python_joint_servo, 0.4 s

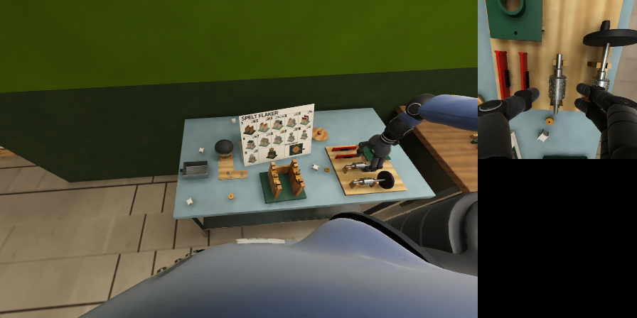R joints 91 89 -121 99 -61 -5 -75, 477 -763 102, -1 0 -100, -99 12 1, 66, tips 0 -44 176, 15 44 178, -15 44 178. Torso joints 925. Base. Camera 122 -26 894, 53 -10 -84, -20 -98 -1
arm.servo_j([1.590, 1.558, -2.114, 1.724, -1.057, -0.083, -1.301])
arm.gripper.move(0.066)
arm.move_thumb(0.000, -0.044, 0.176)
arm.move_index(0.015, 0.044, 0.178)
arm.move_middle(-0.015, 0.044, 0.178)
torso.move(0.925)
base.move(0.000, 0.000, 0.000)

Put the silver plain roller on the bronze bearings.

arm.servo_j([1.543, 1.532, -2.134, 1.696, -0.986, -0.079, -1.303])
arm.gripper.move(0.059)
arm.move_thumb(0.000, -0.042, 0.176)
arm.move_index(0.015, 0.042, 0.178)
arm.move_middle(-0.015, 0.042, 0.178)
